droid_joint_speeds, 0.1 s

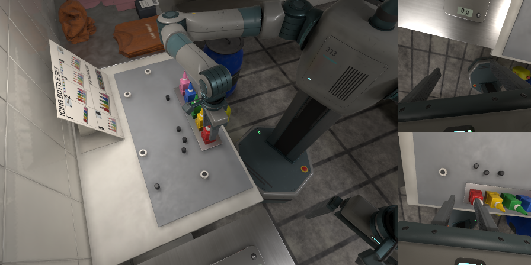R joints 85 43 -76 120 -88 101 99, 518 -197 190, 0 0 -100, -38 -92 0, 50. L joints 88 46 -63 110 -82 115 -114, 551 263 297, 0 0 -100, 0 -100 0, 128. Torso joints 712. Base. Camera 826 55 876, -35 -35 -87, -73 69 2

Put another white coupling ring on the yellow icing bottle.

[-0.02, -0.25, -0.12, -0.38, -0.14, -0.08, -2.07, 0.61, 0.05, -0.02, 0.02, -0.03, 0.04, 0.04, 0.00, 0.00, -0.031, 0.000, 0.000, 0.00]
